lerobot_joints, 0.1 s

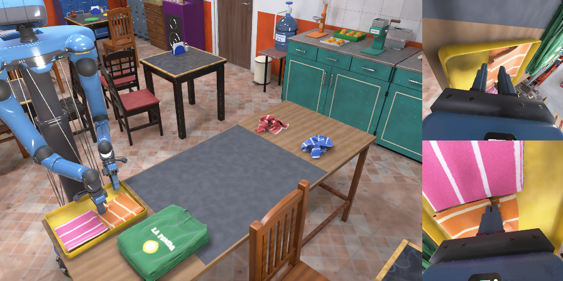R joints -21 23 71 0 -94 -69, 541 -37 825, 0 0 -100, -100 0 0, 2. L joints -20 -16 111 -4 -55 -72, 460 89 850, 63 -17 -76, 77 0 64, 26. Torso joints 721. Base. Camera 1772 -310 1981, -65 52 -56, 64 76 -3
{"right_j1.pos": -21.2, "right_j2.pos": 22.8, "right_j3.pos": 70.8, "right_j4.pos": -0.1, "right_j5.pos": -93.7, "right_j6.pos": -68.8, "right_grip.pos": 2, "left_j1.pos": -20.3, "left_j2.pos": -16.1, "left_j3.pos": 111.4, "left_j4.pos": -4.1, "left_j5.pos": -54.5, "left_j6.pos": -72.0, "left_grip.pos": 27, "t1.pos": 720.8, "forward.pos": 0.0, "left.pos": 0.0, "turn_left.pos": 0.0}

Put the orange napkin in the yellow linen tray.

{"right_j1.pos": -21.5, "right_j2.pos": 21.8, "right_j3.pos": 72.4, "right_j4.pos": -0.1, "right_j5.pos": -94.2, "right_j6.pos": -68.5, "right_grip.pos": 5, "left_j1.pos": -20.4, "left_j2.pos": -16.1, "left_j3.pos": 111.4, "left_j4.pos": -4.1, "left_j5.pos": -54.5, "left_j6.pos": -71.9, "left_grip.pos": 27, "t1.pos": 720.8, "forward.pos": 0.0, "left.pos": 0.0, "turn_left.pos": 0.0}
